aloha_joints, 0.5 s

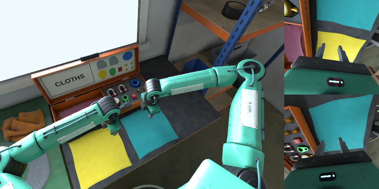R joints 112 46 -116 119 -84 73 -22, 510 -203 110, 5 1 -100, -100 -1 -5, 47. L joints 85 20 -85 107 84 -95 -3, 506 -2 107, 5 0 -100, -100 -1 -5, 44. Torso joints 557. Base. Camera 167 63 842, 51 -32 -80, -47 -88 6
[1.487, 0.343, -1.476, 1.866, 1.465, -1.653, -0.051, 0.40, 1.946, 0.809, -2.017, 2.070, -1.466, 1.279, -0.381, 0.43, 0.557, 0.000, 0.000, 0.000]

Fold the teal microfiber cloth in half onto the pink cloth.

[1.434, 0.158, -1.517, 1.785, 1.439, -1.631, 0.055, 0.40, 1.930, 1.016, -2.102, 2.145, -1.535, 1.287, -0.503, 0.40, 0.557, 0.000, 0.000, 0.000]
